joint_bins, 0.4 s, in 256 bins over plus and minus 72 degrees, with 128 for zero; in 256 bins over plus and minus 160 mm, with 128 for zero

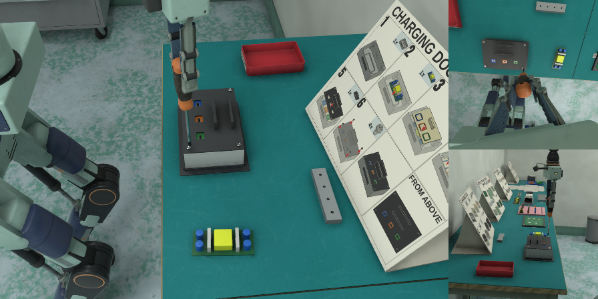R joints 65 15 55 113 -15 59 -23, 419 -122 242, 0 -1 -100, 34 -94 1, 31. Torso joints 355. Base. Camera 435 -707 687, 6 67 -74, 100 -8 0

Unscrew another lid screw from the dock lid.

113 124 108 128 135 127 211 0 128 128 128 128
